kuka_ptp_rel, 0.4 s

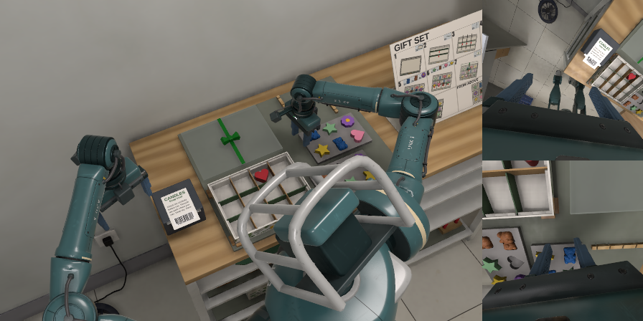R joints 88 70 -94 94 -91 83 -56, 457 -405 933, 1 1 -100, 99 -17 1, 43. L joints 116 32 -88 83 -69 108 -126, 477 158 1189, 0 0 -100, 0 -100 0, 110. Torso joints 404. Base. Camera -156 323 2147, 46 -36 -81, -69 -72 -7

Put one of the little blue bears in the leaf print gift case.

R: PTP_REL {A1 -1.61, A2 2.64, A3 0.46, A4 -6.25, A5 0.24, A6 -0.73, A7 -1.45}
